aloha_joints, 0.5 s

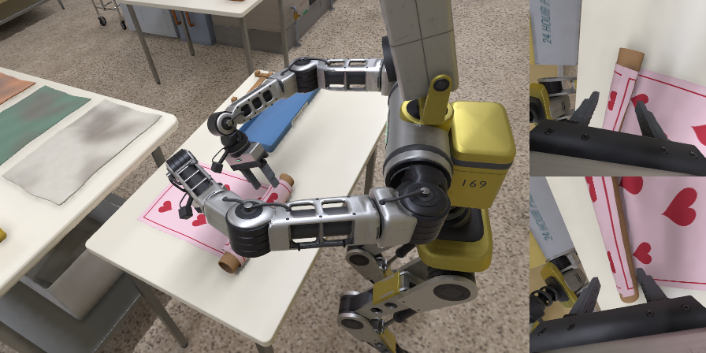R joints 86 9 -88 67 -66 98 -14, 416 13 901, -48 13 -87, 84 -24 -50, 64. L joints 94 22 -103 64 111 -108 -63, 460 169 900, -48 13 -87, 84 -23 -50, 64. Torso joints 354. Base. Camera 137 688 1668, 27 -65 -71, -96 -25 -13
[1.635, 0.383, -1.791, 1.123, 1.942, -1.888, -1.099, 0.58, 1.498, 0.156, -1.537, 1.171, -1.146, 1.705, -0.250, 0.58, 0.354, 0.000, 0.000, 0.000]

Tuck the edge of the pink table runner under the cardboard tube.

[1.711, 0.615, -1.763, 1.558, 1.817, -1.631, -0.920, 0.62, 1.595, 0.210, -1.591, 1.489, -1.333, 1.564, -0.023, 0.62, 0.357, 0.000, 0.000, 0.000]
